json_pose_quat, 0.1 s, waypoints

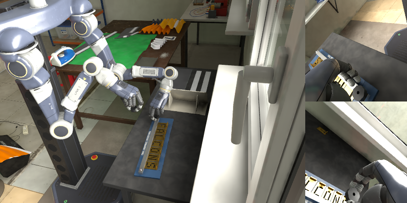R 421 -73 969, 12 0 -99, 99 3 12, 21, tips 15 27 124, 23 63 125, 6 62 125, -10 43 56, -22 42 51. L 443 145 760, -1 0 -100, 37 93 0, 43, tips 17 -17 124, 23 -75 125, 5 -75 125, -10 -41 60, -22 -41 54. Base. Camera 794 -833 1579, -29 77 -57, 95 30 -7
{"right": {"position": [0.421, -0.073, 0.969], "rotation": [0.042, 0.695, 0.717, 0.044], "gripper": 0.021, "thumb": [0.015, 0.027, 0.124], "index": [0.023, 0.063, 0.125], "middle": [0.006, 0.062, 0.125], "ring": [-0.010, 0.043, 0.056], "little": [-0.022, 0.042, 0.051]}, "left": {"position": [0.443, 0.145, 0.760], "rotation": [0.002, -0.191, -0.982, 0.000], "gripper": 0.043, "thumb": [0.017, -0.017, 0.124], "index": [0.023, -0.075, 0.125], "middle": [0.005, -0.075, 0.125], "ring": [-0.010, -0.041, 0.060], "little": [-0.022, -0.041, 0.054]}, "base": [0.000, 0.000, 0.000]}

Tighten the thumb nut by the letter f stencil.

{"right": {"position": [0.422, -0.074, 0.969], "rotation": [0.039, 0.698, 0.714, 0.041], "gripper": 0.007, "thumb": [0.016, 0.039, 0.121], "index": [0.022, 0.056, 0.124], "middle": [0.006, 0.057, 0.124], "little": [-0.021, 0.041, 0.052]}, "left": {"position": [0.443, 0.146, 0.760], "gripper": 0.044, "thumb": [0.015, -0.017, 0.125], "index": [0.023, -0.076, 0.125], "middle": [0.006, -0.076, 0.126], "ring": [-0.010, -0.041, 0.062], "little": [-0.022, -0.040, 0.057]}}
